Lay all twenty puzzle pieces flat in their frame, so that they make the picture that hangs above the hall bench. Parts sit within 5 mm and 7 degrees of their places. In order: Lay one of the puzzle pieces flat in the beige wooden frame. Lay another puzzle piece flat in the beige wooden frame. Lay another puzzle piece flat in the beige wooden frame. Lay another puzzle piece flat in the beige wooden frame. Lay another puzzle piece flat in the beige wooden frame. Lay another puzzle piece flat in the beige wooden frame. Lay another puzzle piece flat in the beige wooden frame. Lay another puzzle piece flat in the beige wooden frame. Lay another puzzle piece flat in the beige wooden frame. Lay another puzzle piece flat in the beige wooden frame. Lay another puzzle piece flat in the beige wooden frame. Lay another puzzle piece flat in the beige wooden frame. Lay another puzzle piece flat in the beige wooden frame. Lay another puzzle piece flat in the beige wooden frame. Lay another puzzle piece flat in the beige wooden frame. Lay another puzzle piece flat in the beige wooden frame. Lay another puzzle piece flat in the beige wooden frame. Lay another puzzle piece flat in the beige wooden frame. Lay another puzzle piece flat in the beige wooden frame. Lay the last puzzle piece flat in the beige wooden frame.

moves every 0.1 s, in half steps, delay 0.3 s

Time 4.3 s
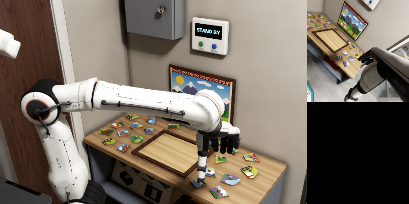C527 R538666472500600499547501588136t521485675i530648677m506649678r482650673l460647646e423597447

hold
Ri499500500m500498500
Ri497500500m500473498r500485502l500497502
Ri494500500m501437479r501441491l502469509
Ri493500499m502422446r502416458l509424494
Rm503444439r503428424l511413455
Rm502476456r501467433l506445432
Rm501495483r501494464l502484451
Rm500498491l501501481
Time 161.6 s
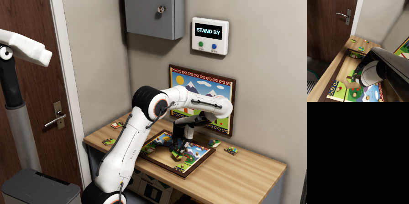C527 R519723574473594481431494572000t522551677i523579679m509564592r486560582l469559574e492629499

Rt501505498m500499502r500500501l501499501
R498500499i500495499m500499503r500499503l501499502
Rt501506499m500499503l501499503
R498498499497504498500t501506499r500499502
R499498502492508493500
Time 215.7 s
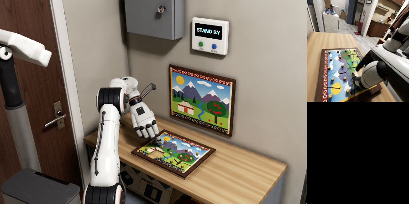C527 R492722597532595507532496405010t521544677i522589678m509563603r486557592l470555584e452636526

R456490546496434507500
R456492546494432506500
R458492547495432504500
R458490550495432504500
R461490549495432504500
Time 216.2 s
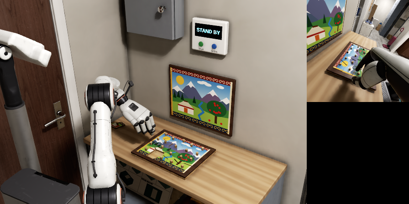C527 R480720611518597517582495443010t521544677i522589678m509562605r486557594l470555585e444629519

R459496548494432503500
R457496549495430502500
R456498551496432500500
R457498552496432500500
R456500553494432499500
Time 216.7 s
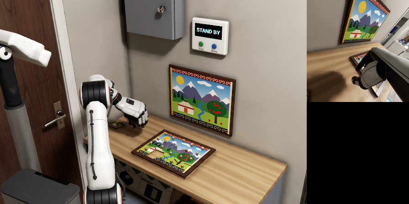C527 R468719626504599516600496505010t521544677i522589678m509562605r486557594l470555585e442625513

R457498552497432498500
R455500553497432498500
R457502552497434498500
R456504551497432496500
R455504548500434496500
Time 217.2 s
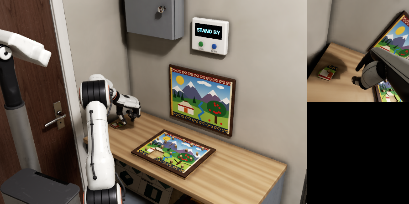C527 R455720642498600508577496564010t521544677i522589678m509562605r486557594l470555585e443625513

R458504546502440497500
R465502542501446498500
R471504536501452498500
R475506528503458499500
R484510516503470499500
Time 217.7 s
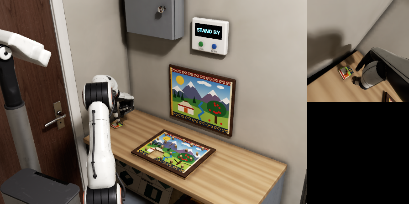C527 R442722656501600503527497596010t521544677i522589678m509562605r486557594l470555585e445630519

R494514506
R501514498
R502508497501500503500
hold
hold
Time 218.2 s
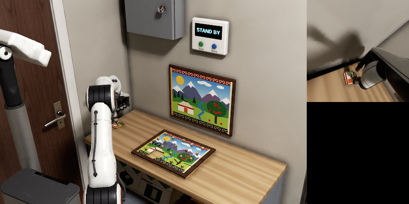C527 R438725660502600503505496600010t521544677i522589678m509562605r486557594l470555585e446633523

R504512497
R504524497t500504499i500499500
R502530497t500506499i500496500
R501520498t500506500
R501512498i500496500
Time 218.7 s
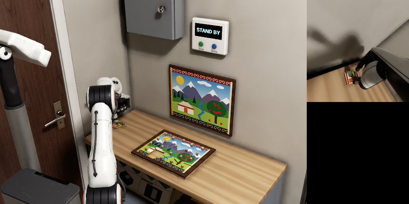C527 R439729660501600503505497600009t521545677i522589678m509562605r486557594l470555585e446634524

R501504498t500503500i500496500
Rt500505500i500496500
Ri500496500
Rt500499500i500498500
Rt500502499i500497499m500500499r500500499l500500499
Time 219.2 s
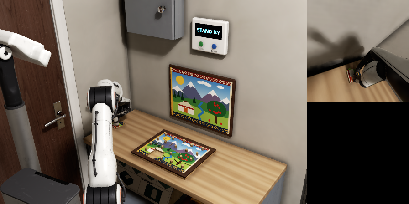C527 R439732660501600503505496600000t521552677i522583678m509562605r486557594l470555585e446635525

Rt500505498i501494498m500500495r500500496l501500496
hold
Rt501507498m500500495r500500496l501501496
R502494497m500500495r499500496l501501496
R502488497r499500496
R501482498i501494498m500500496r500501496l500501497
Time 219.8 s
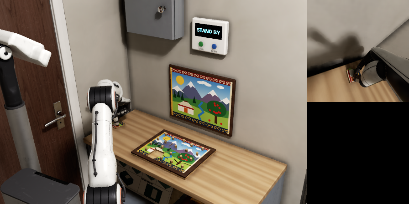C527 R439732660501600503505496600000t521553676i523582678m509562601r486557589l470556581e446635525

R499474497m500500496r500501496l500501497
R501464494500506500500
R512458479500522500500m500501496r499501498l500501498
R522458464500538500500
R531464453500548500500r500502499l500501499
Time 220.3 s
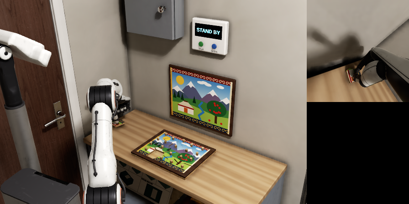C527 R439727660501600503507496600000t522553676i523581678m509562594r486558583l470558576e446633523

R536470447499554497500
R539476442499560497500
R540484440499562497500
R540492440497562498500
R540494440497564498500
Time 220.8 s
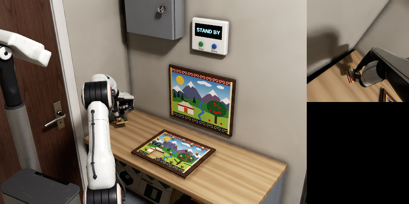C527 R448719647501600504551496586000t522553676i523581678m509563592r486559582l469559574e443625514

R539494442495562497500
R538496441495562497500
R540500437497564498500
R540500437497562498500
R540500437495562497500
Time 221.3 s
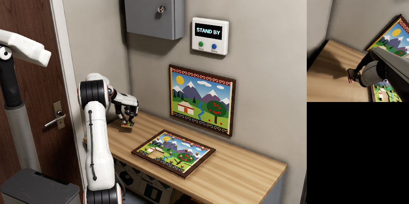C527 R459717630503600502590496543000t522553676i523581678m509563592r486559582l469559574e441624512

R542500437494564499500
R542502437496564500500
R542502437496564500500
R542506437496564500500
R541506438496564500500
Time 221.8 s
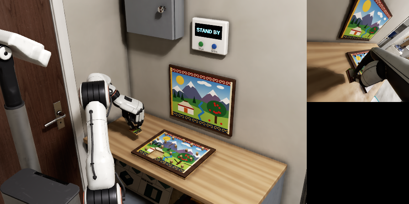C527 R470717613503600500599497485000t522553676i523581678m509563592r486559582l469559574e443626515

R541506438496564500500
R541508438497564501500
R539508439497562501500
R540508437497562501500
R540510437497564501500
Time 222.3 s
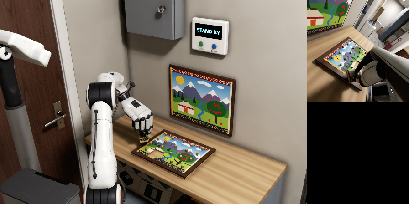C527 R480718596502600498573497431000t522553676i523581678m509563592r486559582l469559574e449629518

R541510438497564501500
R533518450496552503500
R522526464496538503500
R511528481497524501500
R504522493
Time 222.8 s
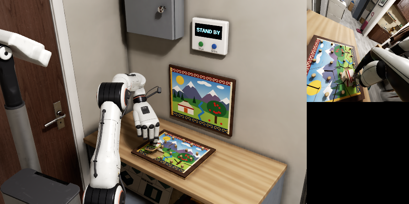C527 R489721581500600497525497403000t522553676i523581678m509563592r486559582l469559574e459629518

R502512497
hold
R499498497
hold
hold
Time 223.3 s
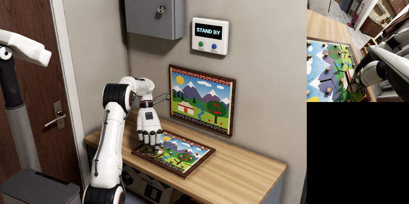C527 R490726579500600496514496401000t522553676i523581678m509563592r486559582l469559574e461631520

hold
R500500500500506500500
R498502503500510500500
R499504502
R498504499
R499506497
R498508499
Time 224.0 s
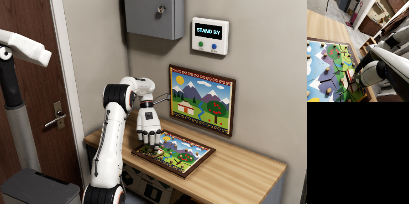C527 R490727580500600495510495401000t522553676i523581678m509563592r486559582l469559574e462633521

R498508499
R497506496
R499504497
hold
hold
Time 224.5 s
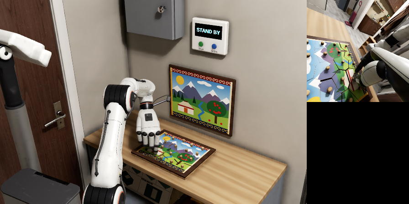C527 R489729580500600495510495401000t522553676i523581678m509563592r486559582l469559574e461633522

hold
R501498498t501503499i500497499
Rt501500500i500499500
Rt500499500i500501500
Rt500498500i500502500
R501496498t500498500i500502500
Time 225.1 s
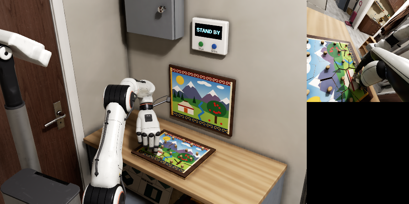C527 R489730580500600496510496401000t522553676i523582678m509563592r486559582l469559574e461633522

Rt500497500i500503500
R501490498t500494500i499505500m500500503r500499503l500499502
R502480497t500497500i499503500l499500504
R500466496t500493500i499507500m500496507r500498509l501498507
R500460496500498500500t500489500i499511500m500497507l501499504
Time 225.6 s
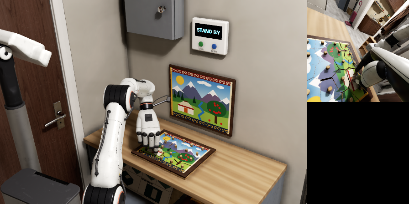C527 R489729580500600496510496401005t521548676i523586678m509563592r486559583l469559575e461633522

R506462497500484500500t500484500i499516500m499500504r500499506l501499503
R515468494500468500500t500482500i499518500m499500503r500500503l500500502
R523466492500452500500t500482500i500518500m500500503
R529458489500440500500t500482500i500517500m500500503r500500502l500499502
R532454488500434500500t500482500i500517500m500501504
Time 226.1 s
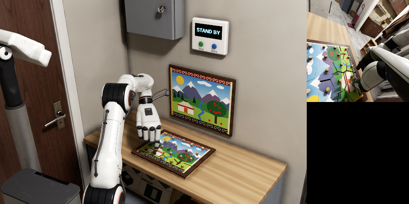C527 R491720579500600496523496403030t521531677i521603678m509561600r486557592l469557582e460629518

R534452489499434497500t500482500i500517500l501499501
R534450489499434497500t500482500i500518500l501499501
R531452490501436498500t500484500i500513501
R525466491501448498500t500483499i500516498
R518482492501462498500t500487499
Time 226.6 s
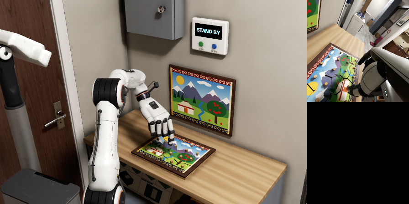C527 R501708577501600496574496433072t521503677i521632678m509561605r486557594l470556584e455617501

R509500496501480498500
R502510497
R501510498
hold
hold
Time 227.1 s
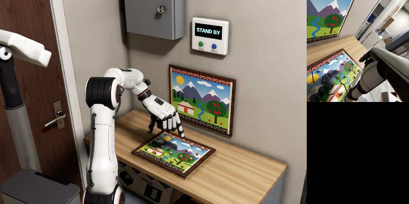C527 R505705576503600497591496458098t521484675i521645677m509561605r486557594l470555584e454613491

hold
hold
hold
hold
hold
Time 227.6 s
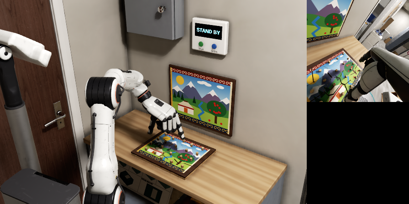C527 R505705577503600497591496458098t521484675i521646677m509561605r486557594l470555584e454613491

hold
hold
hold
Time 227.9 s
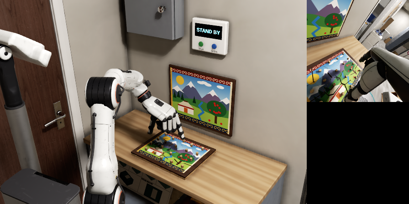C527 R505705577503600497591496458098t521484675i521646677m509561605r486557594l470555584e454613491

hold
hold
hold
hold
hold
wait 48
done
